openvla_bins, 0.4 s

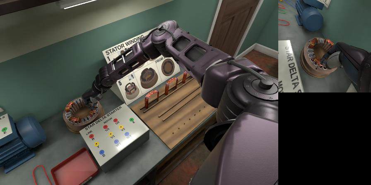R -214 70 731, 2 79 61, -97 -15 21, 0, tips 13 35 103, 15 42 104, 5 37 55, -8 34 49, -18 33 44. Base. Camera 674, -4 -67 -74

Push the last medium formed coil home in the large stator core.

127 124 125 128 128 128 0 128 127 129 128 130 129 128 129 126 127 129 127 128 129 127 128 128 128
